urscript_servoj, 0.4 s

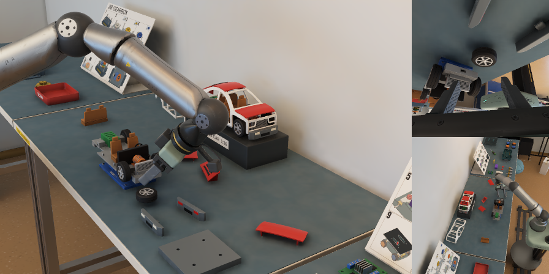R joints 23 60 -37 69 35 105 -11, 445 -310 88, -33 60 -73, -80 -59 -12, 68. Torso joints 525. Base. Camera -83 -1351 671, 50 77 -39, 84 -54 0
servoj([0.4085, 1.0443, -0.6437, 1.2015, 0.6052, 1.8409, -0.1995])
rq_move(98)
set_torso([0.525])
set_base([0.000, 0.000, 0.0000])

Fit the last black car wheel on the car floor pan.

servoj([0.4189, 1.0856, -0.6688, 1.1557, 0.6251, 1.8789, -0.0525])
set_base([0.000, 0.000, 0.0001])
